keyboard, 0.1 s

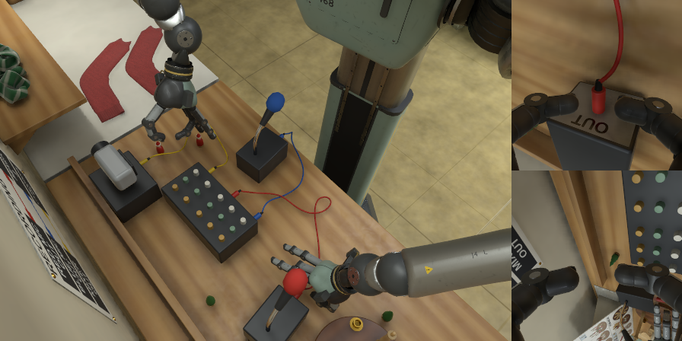R -202 732 546, -22 83 -51, 74 48 47, 27, tips 0 -23 129, 23 100 131, 0 21 131, -23 103 129. L 111 939 267, -40 91 15, 63 39 -67, 27, tips 0 23 129, 23 -101 130, 0 -22 131, -23 -100 132. Base. Camera 1004, -1 85 53, 100 1 0

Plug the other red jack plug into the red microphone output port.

L> d10 r12 w6
